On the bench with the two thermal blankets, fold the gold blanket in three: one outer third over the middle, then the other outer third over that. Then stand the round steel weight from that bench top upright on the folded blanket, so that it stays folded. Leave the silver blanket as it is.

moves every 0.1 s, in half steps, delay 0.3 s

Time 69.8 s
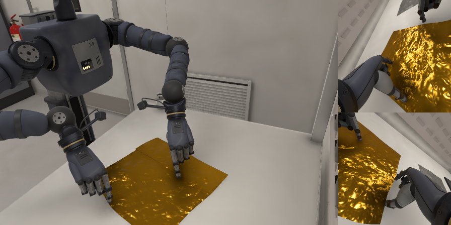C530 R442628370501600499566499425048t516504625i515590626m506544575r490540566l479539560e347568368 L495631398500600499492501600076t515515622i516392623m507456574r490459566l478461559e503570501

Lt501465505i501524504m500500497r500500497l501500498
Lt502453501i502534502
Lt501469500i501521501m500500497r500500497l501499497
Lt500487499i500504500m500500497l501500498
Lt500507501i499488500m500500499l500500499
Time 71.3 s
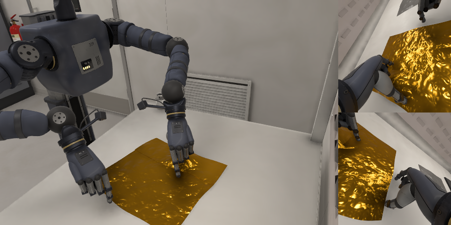C530 R442628370501600499567499425048t515504625i515590626m506544574r490540566l478539559e347568368 L495631398500600499492501600078t516520620i515398625m507456574r490460566l479460559e503570501

Lt499493502
Lt499493503i500501501
Lt500493503
Lt500493503
Lt500493502
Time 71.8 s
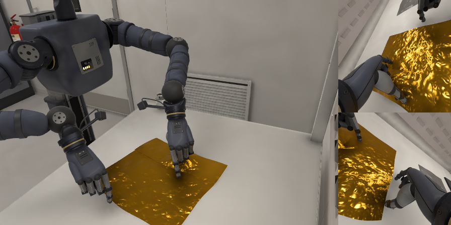C530 R442628370501600499567499425048t515504625i515590626m506544574r490540566l478539559e347568368 L495631398500600499492501600076t515516621i515393623m507456574r490460566l478461560e503570501

hold
hold
Lt501494502
hold
hold
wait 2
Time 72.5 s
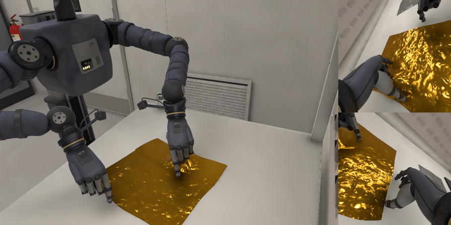C530 R442628370501600499567499425048t515504625i515590626m506544574r490540566l478539559e347568368 L495631398500600500492500600072t515512623i515394624m507456574r490460566l478461560e503570501

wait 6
Lt502495501
hold
hold
Lt501496501
hold
hold
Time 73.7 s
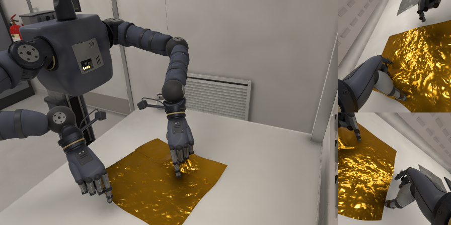C530 R442628370501600499567499425048t515504625i515590626m506544574r490540566l478539559e347568368 L495631398500600500492500600071t515511623i515394624m507456574r490460566l478461560e503570501

hold
Lt501497501
hold
hold
hold
hold
Lt500497500
hold
Lt500496500
hold
hold
hold
Lt501499501
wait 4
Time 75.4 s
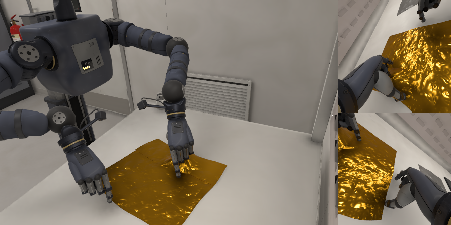C530 R442628370501600499567499425048t515504625i515590626m506544574r490540566l478539559e347568368 L495631398500600500492500600069t515510623i515394624m507456574r490460566l478461560e503570501

hold
hold
hold
hold
hold
hold
hold
hold
hold
hold
hold
hold
hold
hold
hold
Lt501499500
hold
hold
hold
hold
hold
hold
hold
hold
hold
hold
hold
hold
hold
hold
hold
hold
hold
hold
hold
Lt502499500
hold
hold
Lt501499500
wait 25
Lt500499500
hold
hold
hold
hold
hold
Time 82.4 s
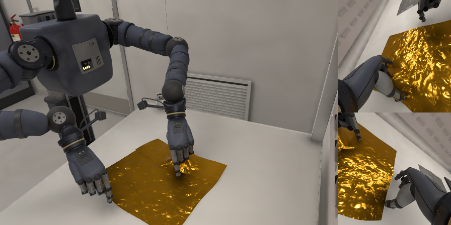C530 R442628370501600499567499425048t515504625i515590626m506544574r490540566l478539559e347568368 L495631398500600500492500600069t515509622i515394624m507456574r490460566l478461560e503570501

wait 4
L500502500
R504500505500494500500 L500484500
R505498509500488500500 L503464500498498501500t501494502i500503501
R503498510500486500500 L507458502498488501500t500498502i500502501
R502498509500488500500 L511464507497478500500t500498502i500505502
R502500506500492500500 L512478511499470498500
L517490512500466500500t500495500
L517498512500464500500t500496500i500504500
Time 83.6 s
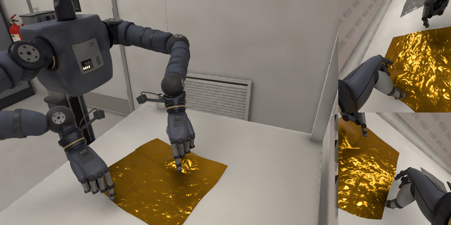C530 R443628372501600499573499431048t515504625i515590626m506544574r490540566l479539559e347567368 L496624398500600499484501599065t516507624i515397625m507456574r490460566l478461560e505566502

L516500510500464500500t499497499e501492502
L513506510500466500500t499497500i499504500e499496498
L510512510500468500500i500504500e498500497
L508520507500474500500t500492501i500509501l501500499
L504522502500482500500t500499500i500502500
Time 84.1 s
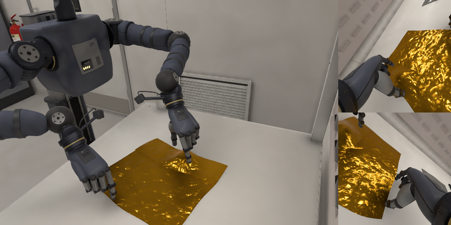C530 R443628372501600499574499432048t515504625i515590626m506544574r490540566l479539559e347567368 L500623401500600498453502588056t515501624i515404625m507456574r490460566l478461560e505564503

R500498500 L501516502t500492500i500508500m500500499r500500499
Lt501480499i501520499m500500497r500500497l500500498
L500500500500500500500t500498500i500502500m499500500r501500500l500499500
Lt500509499i500490499r500500501l500500501
Lm500500502r500500502
